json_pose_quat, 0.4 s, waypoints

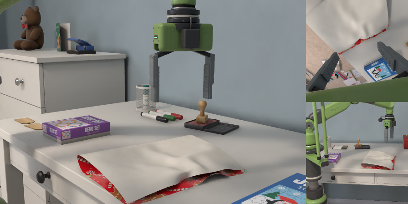R 546 -146 183, 0 0 -100, 91 40 0, 104. Camera 549 -886 306, -8 98 -19, 100 8 0
{"arm": {"position": [0.546, -0.146, 0.183], "rotation": [0.000, 0.546, 0.838, -0.001], "gripper": 0.104}}

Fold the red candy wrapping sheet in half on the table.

{"done": true}
